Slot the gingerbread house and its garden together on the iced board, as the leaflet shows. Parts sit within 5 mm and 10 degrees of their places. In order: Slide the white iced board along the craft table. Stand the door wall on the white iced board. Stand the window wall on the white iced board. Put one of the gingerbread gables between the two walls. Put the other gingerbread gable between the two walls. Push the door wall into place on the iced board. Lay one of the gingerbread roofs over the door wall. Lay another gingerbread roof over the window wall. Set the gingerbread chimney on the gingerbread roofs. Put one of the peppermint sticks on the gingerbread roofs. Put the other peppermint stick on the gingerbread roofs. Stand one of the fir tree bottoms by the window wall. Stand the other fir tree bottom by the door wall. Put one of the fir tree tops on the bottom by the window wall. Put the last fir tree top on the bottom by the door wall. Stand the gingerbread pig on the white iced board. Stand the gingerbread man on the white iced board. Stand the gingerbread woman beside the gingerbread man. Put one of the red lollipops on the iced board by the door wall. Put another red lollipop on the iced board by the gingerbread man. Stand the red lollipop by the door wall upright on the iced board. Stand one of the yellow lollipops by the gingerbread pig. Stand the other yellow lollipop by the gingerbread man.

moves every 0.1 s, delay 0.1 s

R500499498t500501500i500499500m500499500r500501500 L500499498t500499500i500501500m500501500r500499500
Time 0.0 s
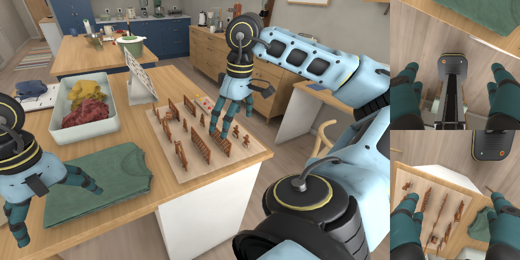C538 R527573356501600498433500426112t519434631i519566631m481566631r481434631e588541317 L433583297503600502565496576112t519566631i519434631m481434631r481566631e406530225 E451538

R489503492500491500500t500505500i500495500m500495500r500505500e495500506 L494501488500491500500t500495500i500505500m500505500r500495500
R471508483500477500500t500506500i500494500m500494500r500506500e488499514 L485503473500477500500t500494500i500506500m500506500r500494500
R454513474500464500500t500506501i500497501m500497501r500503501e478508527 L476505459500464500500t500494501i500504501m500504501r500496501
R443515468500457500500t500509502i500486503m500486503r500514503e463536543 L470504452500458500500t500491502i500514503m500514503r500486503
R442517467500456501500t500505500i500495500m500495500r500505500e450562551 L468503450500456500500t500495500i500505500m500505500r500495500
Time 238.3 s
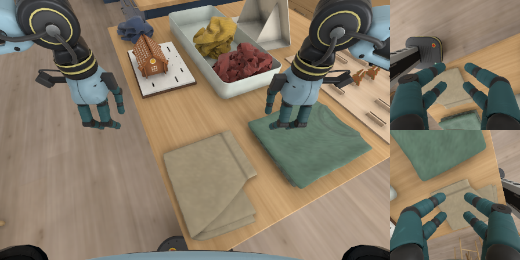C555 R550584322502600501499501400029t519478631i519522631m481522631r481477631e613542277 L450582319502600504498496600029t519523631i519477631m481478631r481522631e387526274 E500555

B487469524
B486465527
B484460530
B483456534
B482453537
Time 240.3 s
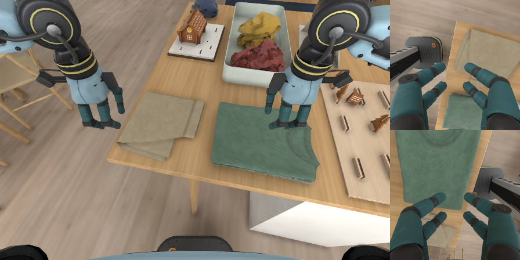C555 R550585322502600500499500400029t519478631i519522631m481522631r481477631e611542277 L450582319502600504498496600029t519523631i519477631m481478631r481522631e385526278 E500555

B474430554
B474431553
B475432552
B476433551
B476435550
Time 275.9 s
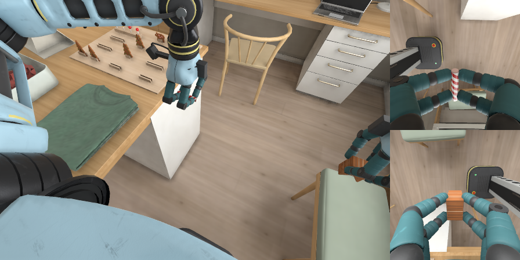C555 R584584290501600499454499411021t519482631i519518631m481518630r481482631e622542223 L495582333503600502544496590005t519511609i519489609m481489609r481511609e419530322 E527555

B491510500
B487516500
B483522500
B478527500
B474532500
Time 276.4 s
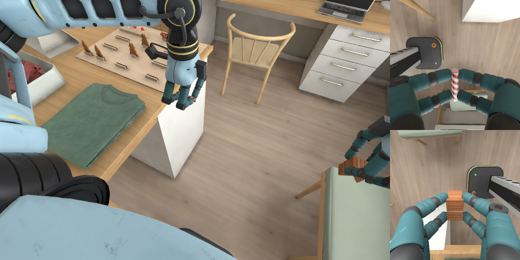C555 R583584289501600499454499411021t519482631i519518631m481518630r481482631e622542223 L495582332503600503544496590005t519511609i519489609m481489609r481511609e419530322 E527555

B471536500
B468540499
B465544499
B462548500
B460551500
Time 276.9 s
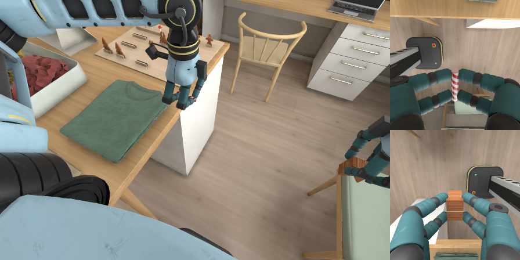C555 R583584290501600499454499411021t519482631i519518631m481518630r481482631e624542223 L495582332503600503544496590005t519511609i519489609m481489609r481511609e421530322 E527555

B458553500
B456555500
B454556500
B454557499
B454558499
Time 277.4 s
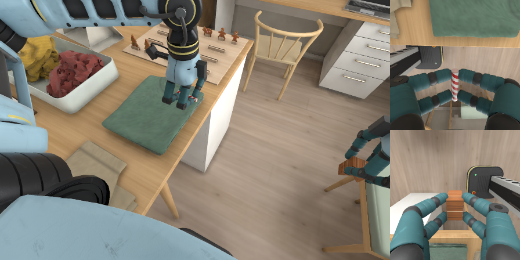C555 R583584290501600499454499411021t519482631i519518631m481518630r481482631e625542223 L495582332503600502544496590005t519511609i519489609m481489609r481511609e422530322 E527555

B454558500
B454557500
B455555500
B457553500
B459551500
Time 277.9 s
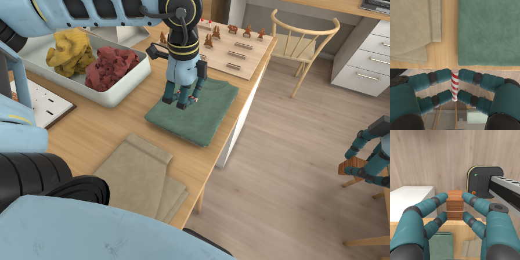C555 R584584290501600499454499411021t519482631i519518631m481518630r481482631e625542223 L495582332503600502544496590005t519511609i519489609m481489609r481511609e422530322 E527555

B461549499
B463546499
B466542500
B470538500
B473534500
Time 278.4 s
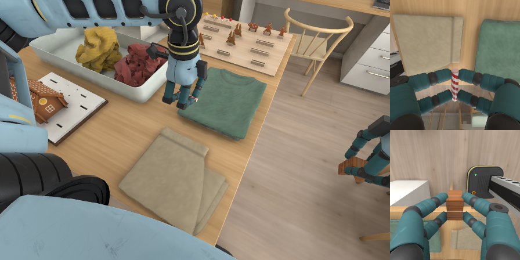C555 R584584290501600499454499411021t519482631i519518631m481518630r481482631e625542223 L495582333503600502544496590005t519511609i519489609m481489609r481511609e422530322 E527555

B477529500
B481524500
B485519500
B489514500
B493508500
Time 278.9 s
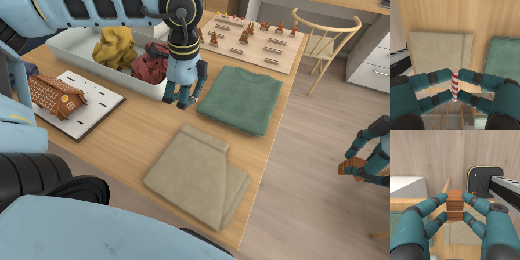C555 R584584290501600499454499411021t519482631i519518631m481518630r481482631e623542223 L495582333503600502544496590005t519511609i519489609m481489609r481511609e420530322 E527555

hold
B499504500
B499509500
B498515499
B497520500
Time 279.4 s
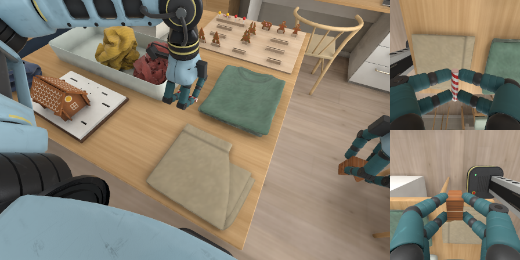C555 R583584290501600499454499411021t519482631i519518631m481518630r481482631e621542223 L495582332503600503544497590005t519511609i519489609m481489609r481511609e418530321 E527555

B495526500
B494532500
B494537500
B493541500
B492546500
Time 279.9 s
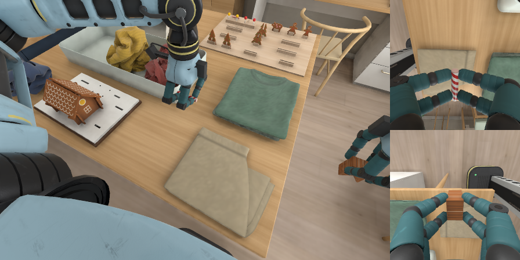C555 R583584290501600499454499411021t519482631i519518631m481518630r481482631e623542222 L495582332503600503544496590005t519511609i519489609m481489609r481511609e420530321 E527555

B491551500
B491555500
B490558499
B489561499
B489564500
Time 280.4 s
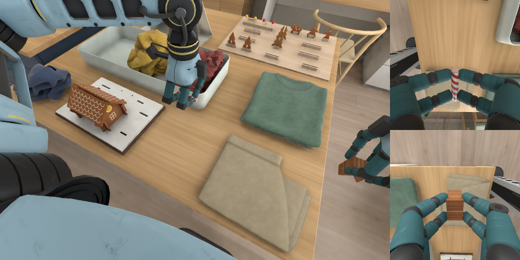C555 R583584290501600499454499411021t519482631i519518631m481518630r481482631e624542222 L495582332503600503544496590005t519511609i519489609m481489609r481511609e421530320 E527555

B489566500
B488568500
B488570500
B488571500
B488571500
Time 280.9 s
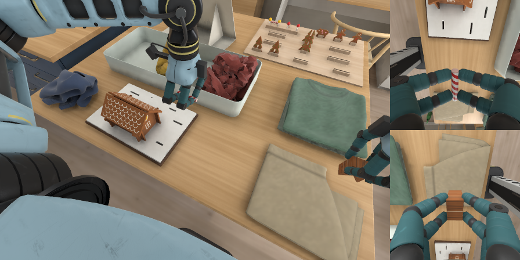C555 R583584290501600499454499411021t519482631i519518631m481518630r481482631e625542221 L495582332503600503544496590005t519511609i519489609m481489609r481511609e422530320 E527555

B488571500
B488571500
B488570500
B488568499
B488566499
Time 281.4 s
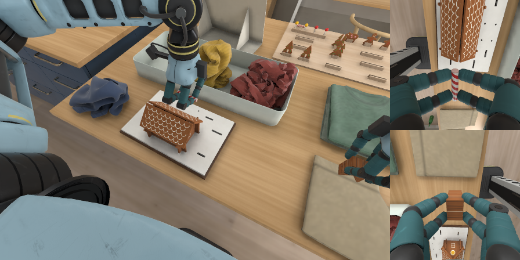C555 R583584290501600499454499411021t519482631i519518631m481518630r481482631e625542221 L495582332503600502544496590005t519511609i519489609m481489609r481511609e422530320 E527555

B489564500
B489561500
B490558500
B491555500
B491551500
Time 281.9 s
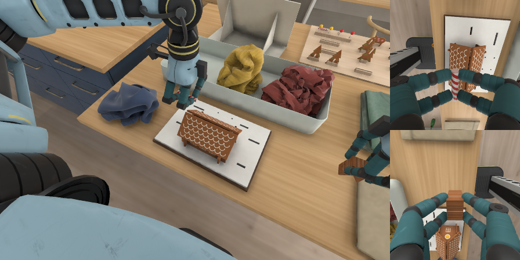C555 R584584290501600499454499411021t519482631i519518631m481518630r481482631e625542221 L495582332503600502544496590005t519511609i519489609m481489609r481511609e422530320 E527555

B492546500
B493542500
B494537500
B494532500
B495526500
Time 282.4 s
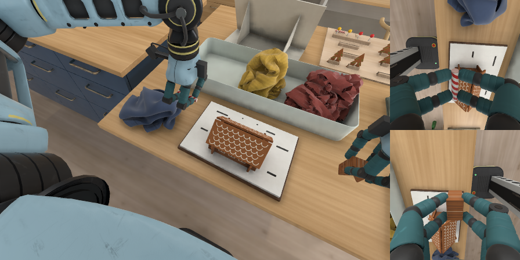C555 R584584290501600499454499411021t519482631i519518631m481518630r481482631e624542222 L495582332503600502544496590005t519511609i519489609m481489609r481511609e421530321 E527555

B496521500
B498515500
B499510500
hold
hold
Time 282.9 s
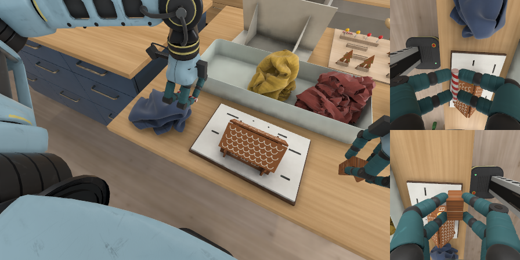C555 R584584290501600499454499411021t519482631i519518631m481518630r481482631e622542222 L495582332503600502544496590005t519511609i519489609m481489609r481511609e419530321 E527555

hold
hold
hold
hold
Ri500482493m500483494r500519492 E498500
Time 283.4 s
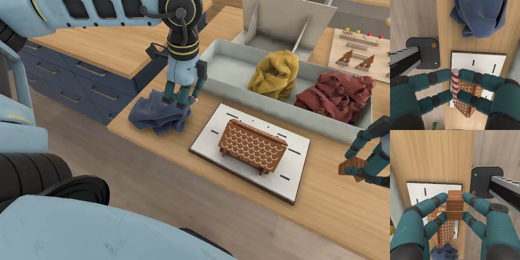C555 R583584290501600499454499411021t519482631i519518631m481518630r481482631e621542222 L495582332503600503544496590005t519511609i519489609m481489609r481511609e418530321 E527555

E481500
E452500
E423500
E407500
E414500
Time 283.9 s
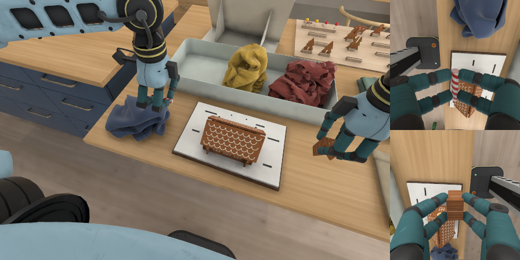C555 R570584306501600499473499404021t519482631i519519631m481518630r481482631e621542248 L475582329503600503525496597005t519511609i519489609m481489609r481511609e402530303 E515555

E441500
hold
hold
hold
hold
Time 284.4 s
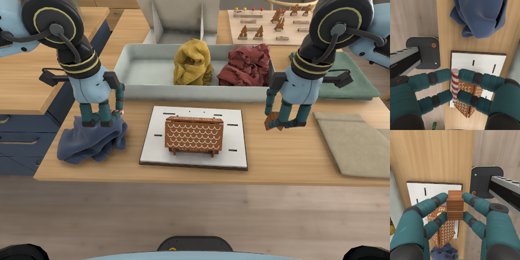C555 R549584321501600499498499400021t519482631i519519631m481518630r481482631e613542278 L451582320502600504499496600005t519511609i519489609m481489609r481511609e387530275 E500555

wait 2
R482503505500483500500
R464506511500466500500
R449508516501453500500
R443508518501449500500
R441508518501448500500
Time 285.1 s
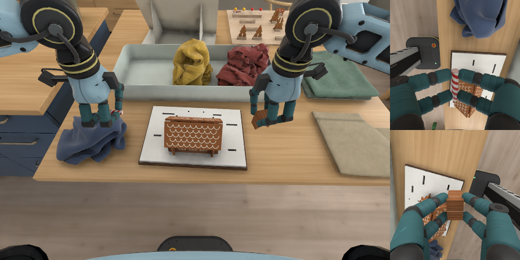C555 R539585324502600499528499404021t519482631i519519631m481518630r481482631e606542286 L451582320502600504499496600005t519511609i519489609m481489609r481511609e387530275 E500555

R441507517501448500500
R442506517502448500500
R443506517502448501500
R444509517502448501500
R447513516501451501500
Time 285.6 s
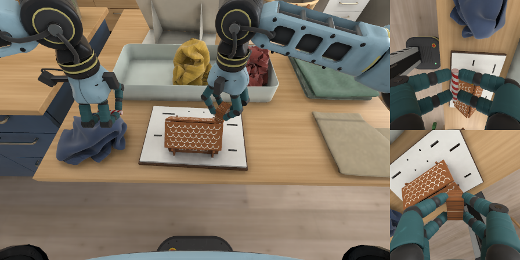C555 R513589331502600501586499449021t519482631i519519631m481518630r481482631e585543300 L451582319502600504499496600005t519511609i519489609m481489609r481511609e387530275 E500555

R458521513501465501500
R470526509502481501500
R484521504502493501500
R494511501
R499504499
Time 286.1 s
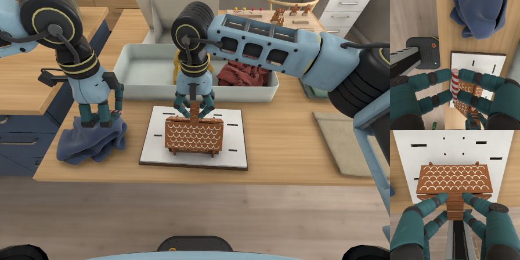C555 R496597335501600502600499493021t519482631i519519631m481519630r481482631e569547304 L451582319502600504499496600005t519511609i519489609m481489609r481511609e388530275 E500555

hold
hold
hold
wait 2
R503500498
hold
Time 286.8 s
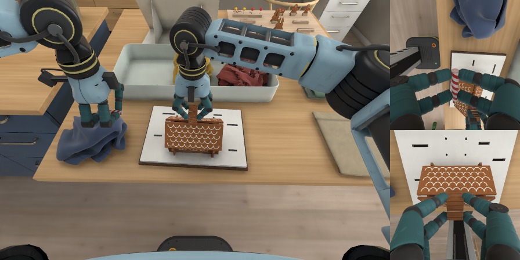C555 R496598335500600503600500493021t519482631i519519631m481519630r481482631e569547304 L451582319502600504499496600005t519511609i519489609m481489609r481511609e387530275 E500555

hold
hold
hold
R502504499
R503509499499500500500
R503512499
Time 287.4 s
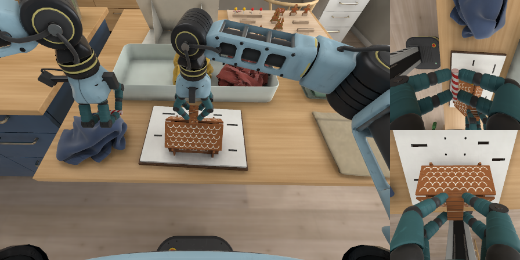C555 R496599335500600503600500493021t519482631i519519631m481519630r481482631e569548304 L451582319502600504499496600005t519511609i519489609m481489609r481511609e387530275 E500555

R502510499m500482493
R501508499
R501507499t500509497i500486495m500486495r500514495
Rt500503499i500495499m500495499r500505499
Rt500499500i500501500m500501500r500499500
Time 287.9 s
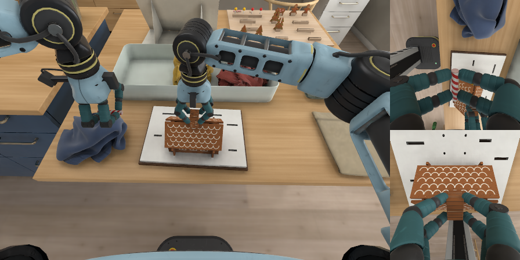C555 R497603335501600502600500493021t519482631i519519631m481519630r481482631e570550304 L451582319502600504499496600005t519511609i519489609m481489609r481511609e387530275 E500555

Rt500497500i500503500m500503500r500497500
Rt500495500i500505500m500505500r500495500
Rt500492500i500507500m500508500r500492500
Rt500494500m500506500r500494500
hold
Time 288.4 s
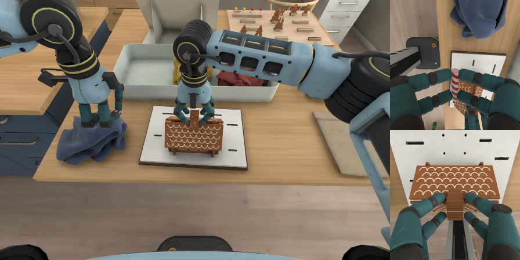C555 R497603335500600502600500493034t519475631i519525631m481525631r481475631e570550304 L451582319502600504499496600005t519511609i519489609m481489609r481511609e387530275 E500555

Ri500501500m500501500
R502498499
R502493499 L504501500
R506479497500502500500 L518508507500501500500
R511465495500506500500i500498499r500501500e508481498 L534517515
R526464491500520500500t500504499i500493498m500494499r500506499 L546524520500502500500
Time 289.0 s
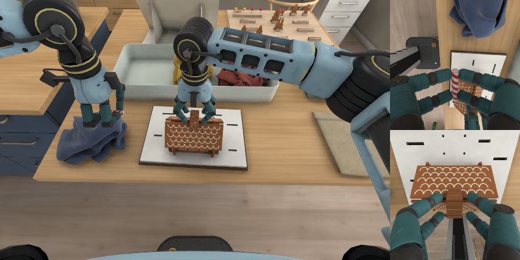C555 R497601335501600502600500493038t519473631i519527631m481527631r481473631e570549304 L452583320502600504499496600005t519511609i519489609m481489609r481511609e389530276 E500555

R542471486500534500500t500499500i500499500m500500501r500501500 L552526522501502500500
R553481482500545500500t500504500i500494499m500494499r500506499 L553526521501503500500
R558487479499549500500t500499501i500501501m500501501r500499501 L553526520
R560490480499551500500t500504500i500495499m500494499r500506499 L551527519501503500500
R560492481499551500500t500499500i500501500m500501500r500499500 L547528518
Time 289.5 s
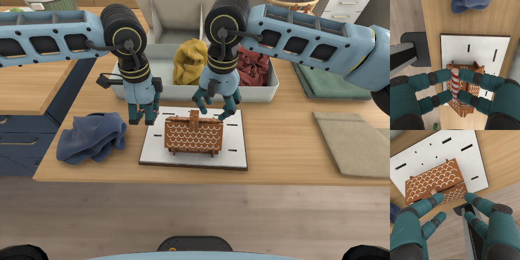C555 R513590331501600503586501449031t519475631i519522630m481524631r481477631e586543299 L472594329501600503502497600005t519511609i519489609m481489608r481511608e405531292 E500555

R559492481499551500500t500504499i500495499m500495499r500505499 L536530515
R559490481498551500500t500501500i500501500m500500501r500499500 L525530511e528512514
R559489479498551500500t500504499i500496499m500495499r500505499 L513522506
R556490479498548499500t500500501i500502501m500501501r500498501
R539493484499534499500 L501504499
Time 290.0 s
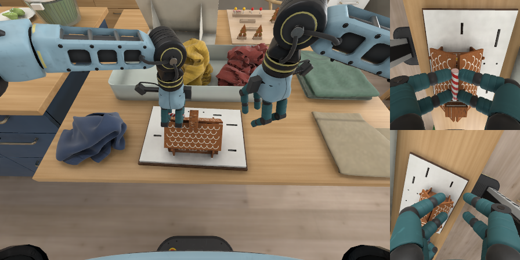C555 R540586325501600501529501404027t519478630i519521630m481521631r481479630e607543285 L486606336501600503504497600005t519511609i519489609m481489608r481510608e420535300 E500555

R521497491499519499500
Rm500502500
hold
hold
hold
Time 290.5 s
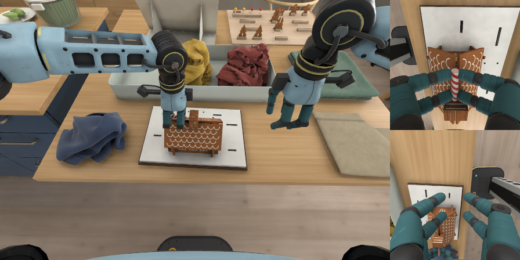C555 R551585322501600500499500400029t519477631i519522631m481522631r481478631e614543277 L487607336501600503504497600005t519511609i519489609m481489608r481510608e420536301 E500555

R499499498
hold
R498499498 L499499498
R497499499
hold
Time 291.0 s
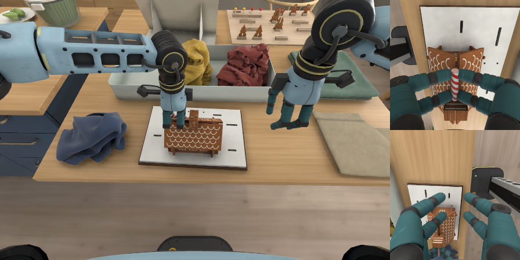C555 R551585322502600500499500400029t519477631i519522631m481523631r481478631e613543277 L487607336501600504504496600005t519511609i519489609m481489608r481510608e420536301 E500555

L499499499
hold
hold
L499504499
L499509500
L499512500
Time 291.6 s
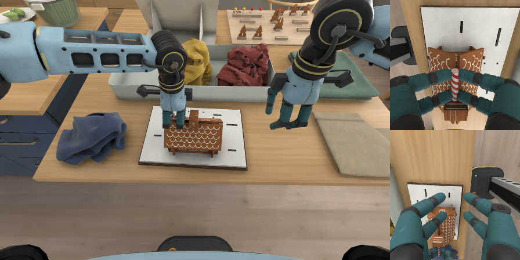C555 R550585322502600500499500400029t519477631i519522631m481523631r481478631e613543277 L486607336501600504504496600005t519511609i519489609m481489608r481510608e420536301 E500555

L499512500t500498499m500502499r500497498
L499508499t500499500i500501500m500501500r500499500
L499505499t500501500i500499500m500499500r500501500
Lt500503500i500497500m500497500r500503500
Lr500503500
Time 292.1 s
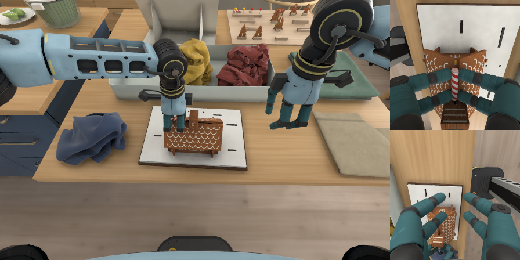C555 R550585321502600500499500400029t519477631i519522631m481523631r481478631e613543277 L486611336501600503504496600007t519511609i519488609m481489609r481511609e420538301 E500555

Lt500502500
Lr500502500
Lt500501500i500499500m500499500
Lt500502500i500499500m500498500r500502500
Li500499500
L500498499t500503500i500497500m500497500r500503500
L499489499i500497500m500497500
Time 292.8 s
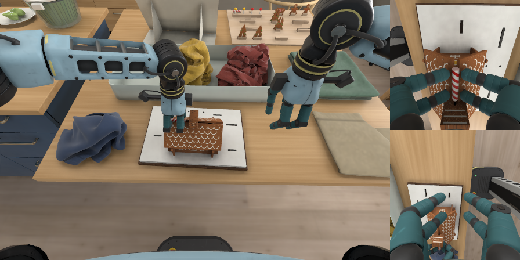C555 R550585322502600500499500400029t519477631i519522631m481523631r481478631e613543277 L486612336501600503504496600014t519516609i519485609m481485609r481515609e420538301 E500555

L499478499t500502500
L497466498
L493460496t500502500i500498500m500498500r500502500
L479461490
L464466482500499500500t500502500i500498500m500498500r500503500
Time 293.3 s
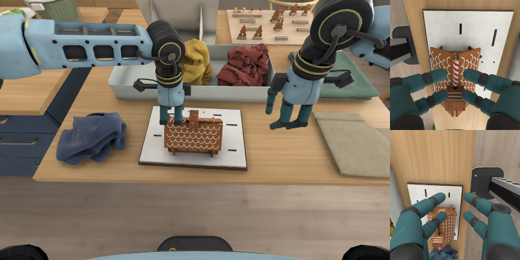C555 R550585321502600500499500400029t519477631i519522631m481523631r481478631e613543277 L485600336501600504504496600020t519519609i519482609m481481609r481518609e418534300 E500555

R499499498 L453471477500498500500i500498500r500502500
L448475474500497500500t500502500i500498500m500498500r500502500
L447476473499497500500i500498500
L447477474t500502500i500498500m500498500r500502500
L448477474499498501500m500498500e460499461
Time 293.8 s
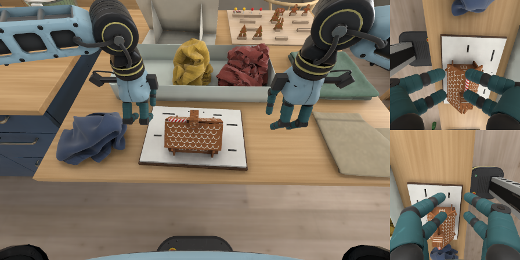C555 R550584321502600500499500400029t519477631i519522631m481523631r481478631e614543277 L466588326502600505501495600026t519521609i519479609m481479609r481521609e401530289 E500555

L451480474499498501500
L465486480499498501500
hold
hold
hold
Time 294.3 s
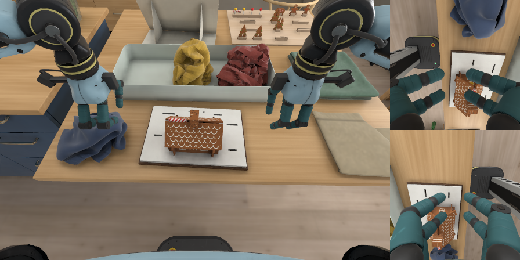C555 R550584322502600500499500400029t519477631i519522631m481523631r481478631e614543278 L451582319502600505499495600028t519522609i519478609m481477609r481522609e387530275 E500555

hold
hold
B500499500
B501496500
B503492500
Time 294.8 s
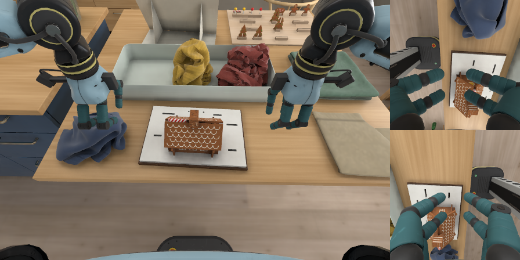C555 R550584321502600500499500400029t519477631i519522631m481523631r481478631e614543278 L451582319502600504499496600028t519522609i519478609m481477609r481522609e387530275 E500555

B504487500
B505483500
B507478500
B508474500
B509470501
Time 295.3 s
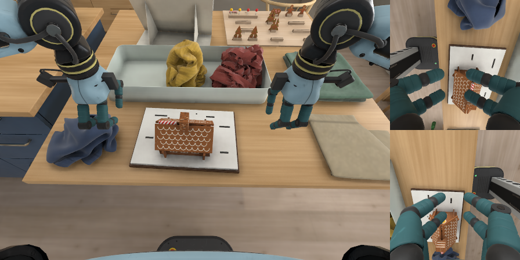C555 R550584322502600500499500400029t519477631i519522631m481523631r481478631e613543277 L451582319502600504499496600028t519522609i519478609m481477609r481522609e386530275 E500555

B511466501
B512462500
B513458500
B514454500
B515451501
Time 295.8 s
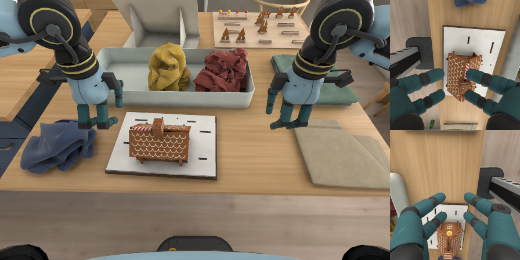C555 R550584322502600500499500400029t519477631i519522631m481523631r481478631e612543277 L451582319502600504499496600028t519522609i519478609m481477609r481522609e385530274 E500555

B516448501
B517445501
B518442500
B519439500
B520437501
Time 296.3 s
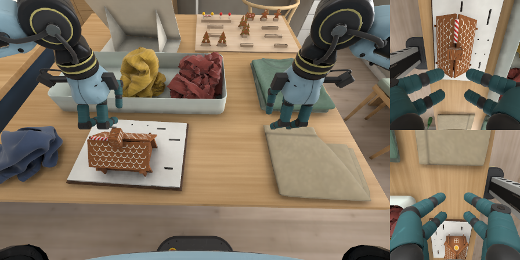C555 R550584322502600500499500400029t519477631i519522631m481523631r481478631e611543277 L451582319502600504499496600028t519522609i519478609m481477609r481522609e384530274 E500555

B520435501
B520433501
B521431500
B522430500
B522429501
